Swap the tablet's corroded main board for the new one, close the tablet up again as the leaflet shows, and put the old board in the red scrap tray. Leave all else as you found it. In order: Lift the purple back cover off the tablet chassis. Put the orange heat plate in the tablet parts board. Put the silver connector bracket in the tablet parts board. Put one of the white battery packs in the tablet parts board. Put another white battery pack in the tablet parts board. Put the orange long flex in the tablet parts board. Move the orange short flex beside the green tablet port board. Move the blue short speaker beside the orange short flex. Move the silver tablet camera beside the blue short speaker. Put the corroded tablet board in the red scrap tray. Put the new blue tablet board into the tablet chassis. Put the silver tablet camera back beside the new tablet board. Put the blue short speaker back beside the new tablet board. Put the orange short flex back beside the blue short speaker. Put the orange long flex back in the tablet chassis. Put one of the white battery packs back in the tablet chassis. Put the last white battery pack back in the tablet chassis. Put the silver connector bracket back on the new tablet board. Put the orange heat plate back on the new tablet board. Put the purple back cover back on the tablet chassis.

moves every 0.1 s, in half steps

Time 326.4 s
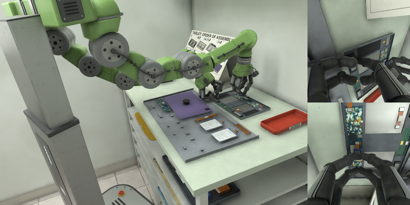C527 R592624501498599510407502464001t519491647i518508647m482505645r482495645e525570465 L564630506553585499583448518000t500500647i518489608m482489608r482511609e455591507

R481500447
R477500449 Lt503494499
R477500449499500503500
R477502449
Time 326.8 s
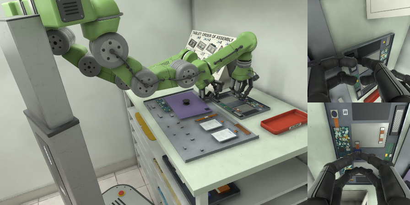C527 R588623490498599510407502464001t519491647i518508647m482505645r482495645e519576458 L564630506553585499583448518000t500500647i518489608m482489608r482511609e455591507

R479502452
R483510459 Lt504493499
R488516472
R495518487
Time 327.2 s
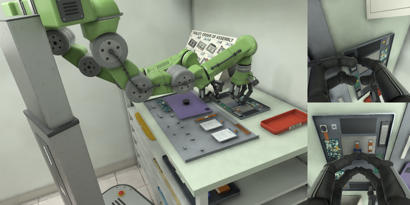C527 R584625483498599510407501464001t519491647i518508647m482505645r482495645e515580454 L564629506553585499583448518000t500500647i518489608m482489608r482511609e455591507

R499514496
hold
hold
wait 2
R501502502
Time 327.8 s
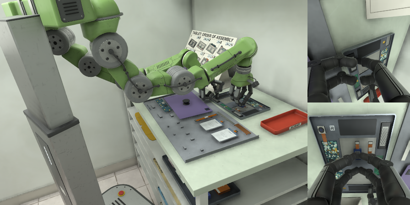C527 R584627482497600509407501464001t519491647i518508647m482505645r482495645e515581453 L564629506553585499583448518000t500500647i518489608m482489608r482511609e455591507

R501504502
R499504503
R498504501 Lt503494498
hold
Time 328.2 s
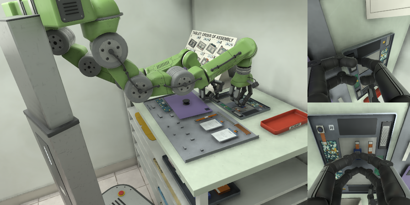C527 R584628482497600509407501464001t519491647i518508647m482505645r482495645e515581453 L564630506553585499583448518000t500500647i518489608m482489608r482511609e455591507

R500504500
hold
R501504502
R501504502 Lt504494499
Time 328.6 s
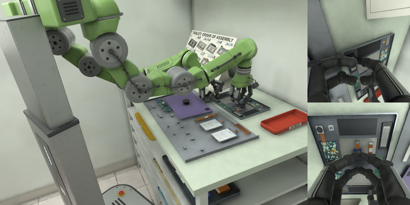C527 R584628483497600509407501464001t519491647i518508647m482505645r482495645e515581453 L564630506553585499583448518000t500500647i518489608m482489608r482511609e455591507

R501504502
hold
R499502503
R499504503
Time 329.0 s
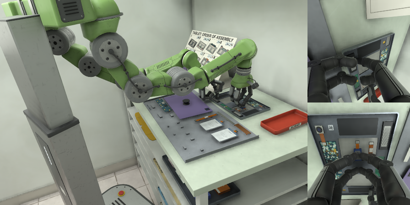C527 R584629483497600509407501464001t519491647i518508647m482505645r482495645e515581453 L564630506553585499583448518000t500500647i518489608m482489608r482511609e455591507

R501506502
R500500500
hold
hold
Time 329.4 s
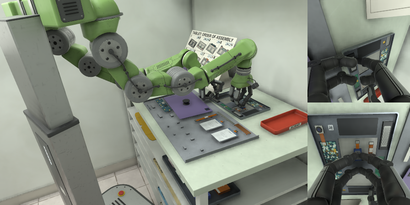C527 R584629483497600509407501464001t519491647i518508647m482505645r482495645e515581453 L564630506553585499583448518000t500500647i518489608m482489608r482511609e455591507

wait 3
Rt500518491i500476487m500479488r500520489
Rt500512494i500484492m500487493r500513493
Rt500502498i500496498m500500499r500500499
Rt500497500i500504500m500507501r500493501
